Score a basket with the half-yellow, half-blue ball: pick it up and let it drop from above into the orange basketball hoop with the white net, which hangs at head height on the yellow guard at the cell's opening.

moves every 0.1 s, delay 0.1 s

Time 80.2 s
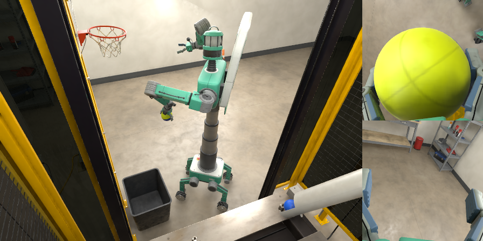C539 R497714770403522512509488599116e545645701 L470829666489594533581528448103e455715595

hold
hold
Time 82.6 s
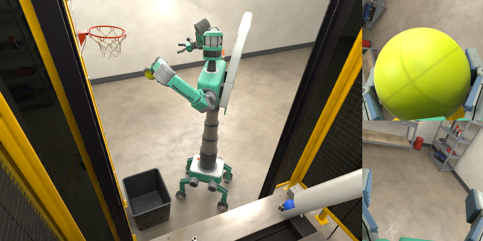C539 R497714770403522512509488599116e545645701 L443716663455570556587548510103e481662550

L493446491505494502500
L493446491506494502500
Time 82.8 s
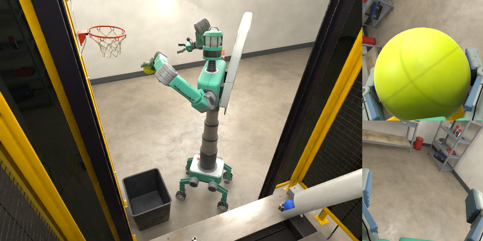C539 R497714770403522512509488599116e545645701 L442707661453567557586548515103e483661548

L493446490506494502500
L493446489505494501500
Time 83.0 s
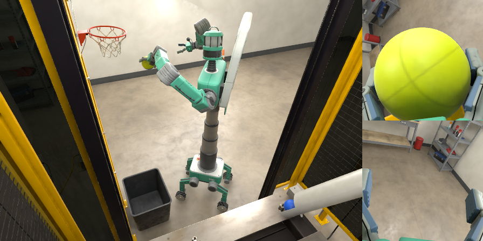C539 R497714770403522512509488599116e545645701 L440696659450564558585548521103e485659546

L493447489505493501500
L493447489506493502500
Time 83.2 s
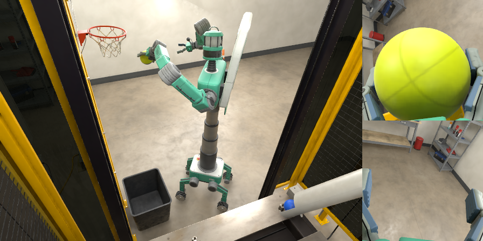C539 R497714770403522512509488599116e545645701 L438684657447562558584548526103e488658544

L493447488506494503500
L494446487505494502500
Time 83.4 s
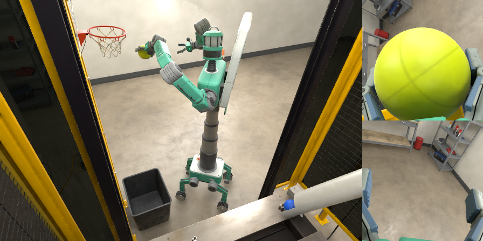C539 R497714770403522512509488599116e545645701 L437672655443559558582548533103e490656543

L493447485505493502500
L493447485506493502500
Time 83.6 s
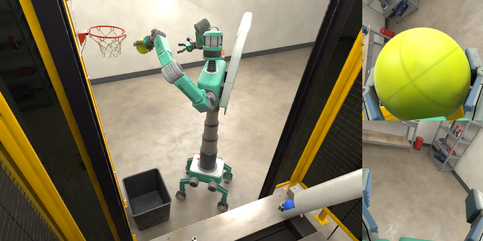C539 R497714770403522512509488599116e545645701 L434658651439555557579547540103e493654544

L493447484507493502500
L494448483506492503500
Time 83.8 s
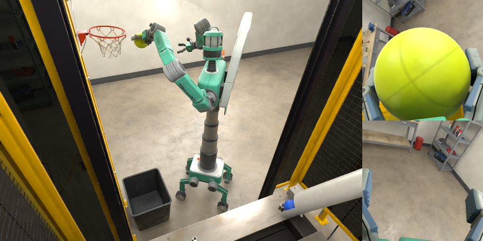C539 R497714770403522512509488599116e545645701 L432647647435552556576545546103e495653544

L494449482506492503500
L493449480507492502500
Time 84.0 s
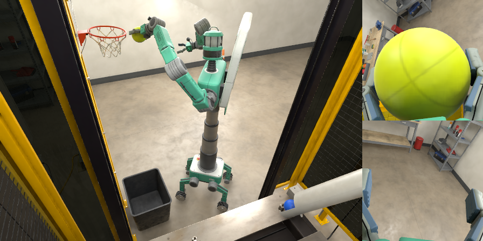C539 R497714770403522512509488599116e545645701 L431638645432549555573545551103e496652545

L492449479507492502500
L492451477507492503500
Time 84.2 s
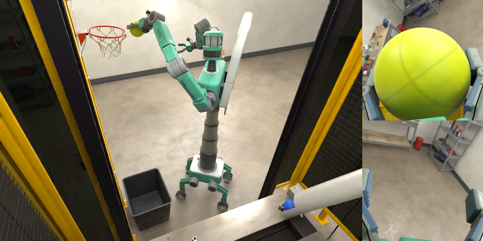C539 R497714770403522512509488599116e545645701 L429627640428545553570543558103e498650547

L491452475508491503500
L491453473508490503500
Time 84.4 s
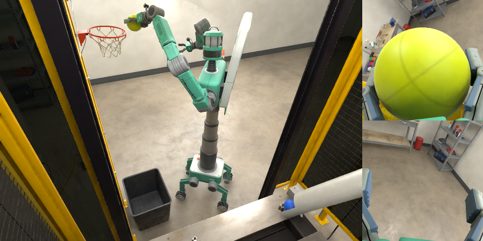C539 R497714770403522512509488599116e545645701 L426614633424540550564539566103e501648551

L490454470508490503500
L489457467509490504500
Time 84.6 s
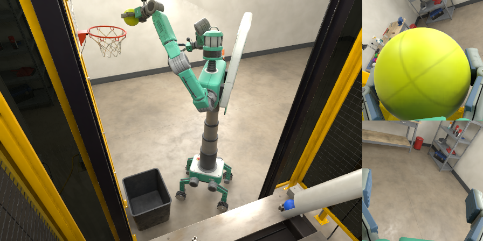C539 R497714770403522512509488599116e545645701 L424604627419536547558536573103e502646555

L487461464509489504500
L486464461509488504500
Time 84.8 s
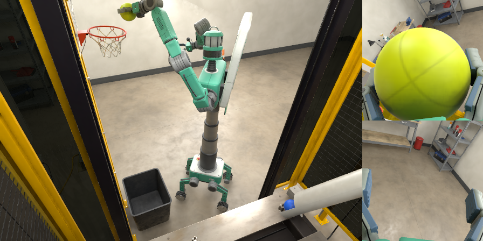C539 R497714770403522512509488599116e545645701 L420596619415531543552532579103e503645558

L485469458510488503500
L484474455511487504500
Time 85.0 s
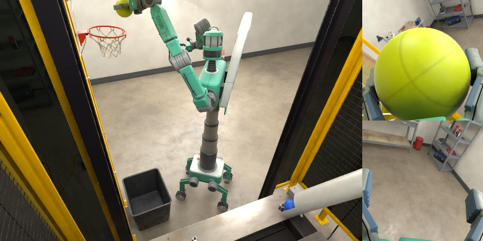C539 R497714770403522512509488599116e545645701 L418590613412527539546529584103e503645560

L482481452511487504500
L481487449511487504500
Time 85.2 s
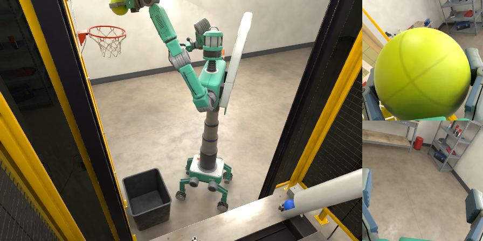C539 R497714770403522512509488599116e545645701 L414585603408522532537522590103e503645563

L481494448511487504500
L481499449510488503500
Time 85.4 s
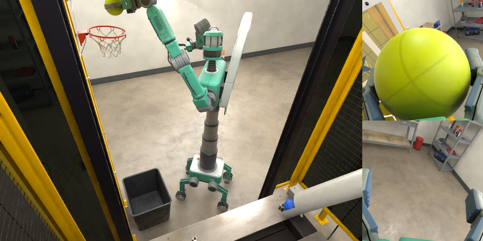C539 R497714770403522512509488599116e545645701 L409583592405517524527515595103e502646562

L483502454509490503500
L486503461508491503500
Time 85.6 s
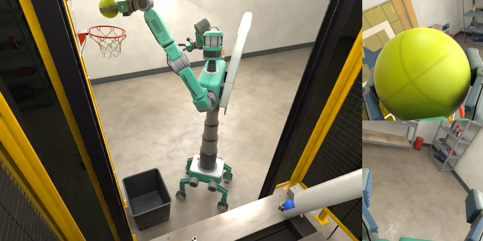C539 R497714770403522512509488599116e545645701 L403584578402513516517507598103e500647554

L490503470506493502500
L494502480504495501500
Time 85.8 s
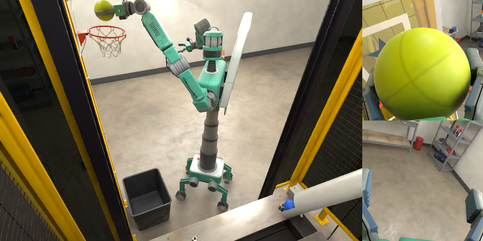C539 R497714769403522512509488599116e545645701 L400585572401511512512503599103e500648552

L498500491
hold
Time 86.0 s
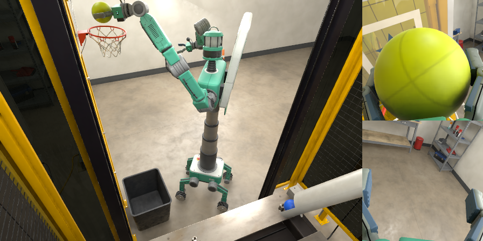C539 R497714769403522512509488599116e545645701 L399586568401511509509500600103e499649549

hold
hold
